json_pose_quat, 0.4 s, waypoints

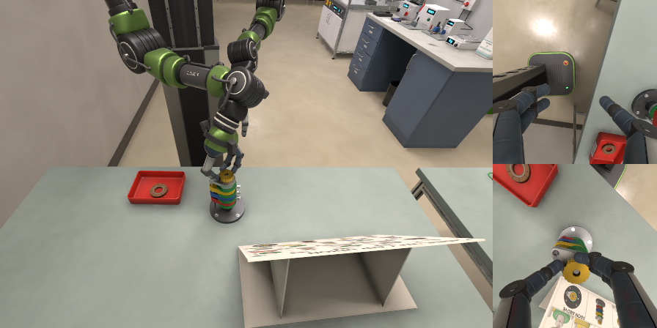R 478 43 1012, -2 0 -100, -52 86 1, 27, tips 0 -26 143, 12 7 141, -12 28 147. L 241 153 991, 0 0 -100, 99 -11 0, 73, tips 0 46 146, 12 -44 146, -12 -45 147. Base. Camera 919 -17 1482, -68 19 -70, 24 97 4
{"right": {"position": [0.478, 0.043, 1.012], "rotation": [0.008, 0.267, -0.964, -0.003], "gripper": 0.027, "thumb": [0.000, -0.026, 0.143], "index": [0.012, 0.007, 0.141], "middle": [-0.012, 0.028, 0.147]}, "left": {"position": [0.241, 0.153, 0.991], "rotation": [0.002, 0.746, 0.666, -0.002], "gripper": 0.073, "thumb": [0.000, 0.046, 0.146], "index": [0.012, -0.044, 0.146], "middle": [-0.012, -0.045, 0.147]}, "base": [0.000, 0.000, 0.000]}

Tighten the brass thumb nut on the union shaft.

{"right": {"position": [0.489, 0.050, 1.014], "rotation": [0.001, 0.718, -0.696, -0.002], "gripper": 0.035, "index": [0.012, 0.024, 0.146], "middle": [-0.012, 0.029, 0.147]}, "left": {"position": [0.244, 0.154, 0.990], "rotation": [0.001, 0.746, 0.666, -0.002], "gripper": 0.074, "index": [0.012, -0.045, 0.146]}, "base": [0.001, 0.000, 0.001]}
